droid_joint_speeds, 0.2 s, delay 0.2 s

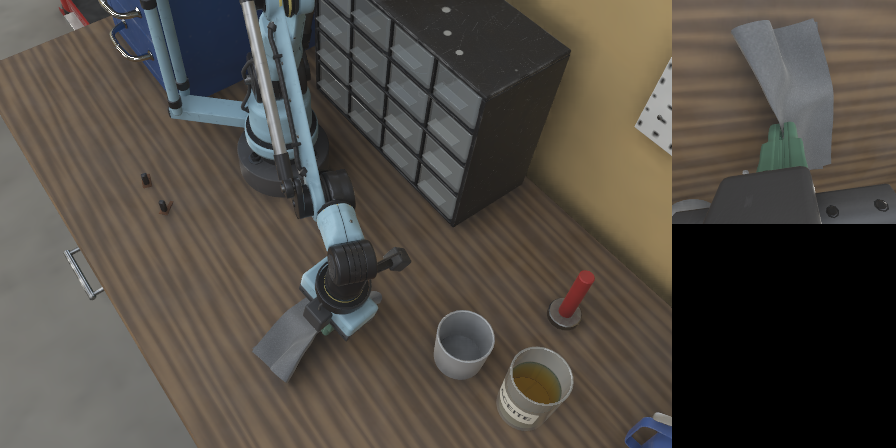R joints -26 24 134 -5 100 63, 322 135 55, -11 -15 -98, -60 -77 19, 2. Camera 752 214 934, -56 -9 -82, -16 99 0

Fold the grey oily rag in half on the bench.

[-0.01, 0.10, 0.02, 0.00, 0.00, 0.01, 1.00]
